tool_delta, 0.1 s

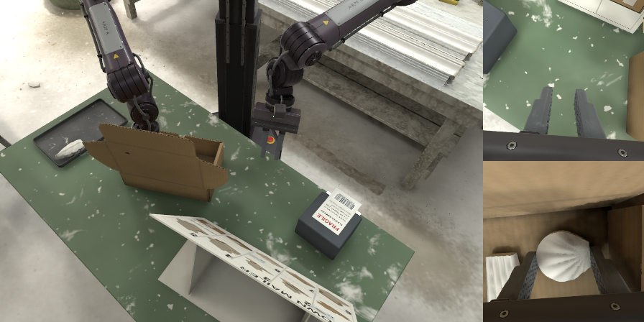R -233 842 591, -4 98 -18, -98 0 22, 56. L 92 719 558, -10 90 -43, -98 0 21, 24. Base. Camera 1690, 2 80 59, 100 -3 0

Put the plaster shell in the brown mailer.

R497500510499501500514 L500500500 B500500500
